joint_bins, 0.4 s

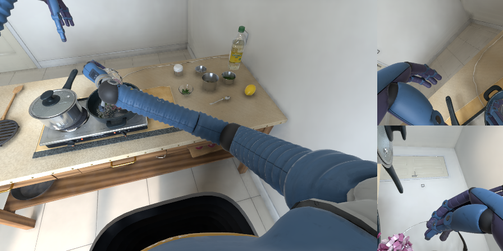R joints 45 7 -59 93 -25 -47 21, 838 189 1025, 87 -8 -49, 39 72 58, 0, tips 16 31 145, 23 46 143, 6 45 141, -10 41 136. L joints 69 34 -43 92 45 -95 36, 854 245 1209, 0 0 -100, -100 0 0, 116, tips 15 27 139, 23 -111 142, 6 -111 142, -11 -111 137. Torso joints 468. Camera 72 -16 1509, 60 -16 -78, -25 -97 0

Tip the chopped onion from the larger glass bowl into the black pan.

129 128 117 130 95 129 117 0 127 128 128 128 127 127 128 128 128 128 128 128 128 128 128 128 128 128 128 255 128 128 128 128 128 128 128 128 128 128 128 128 128
